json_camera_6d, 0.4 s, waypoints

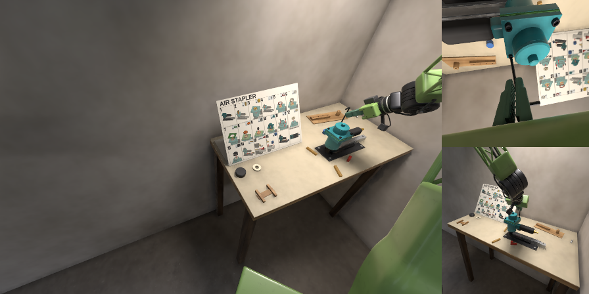R 551 -141 842, -40 9 91, -83 40 -40, 5. Base. Head 23 45. Camera 692, 0 -71 -71
{"arm": {"position": [0.551, -0.141, 0.842], "rotation": [0.401, 0.912, 0.085, -0.826, 0.400, -0.397], "gripper": 0.005}, "base": [0.000, 0.000, 0.000], "head": [0.407, 0.783]}

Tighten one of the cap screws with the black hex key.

{"arm": {"position": [0.550, -0.136, 0.846], "rotation": [0.400, 0.913, 0.085, -0.827, 0.399, -0.396], "gripper": 0.000}, "base": [0.000, 0.000, 0.000], "head": [0.407, 0.784]}
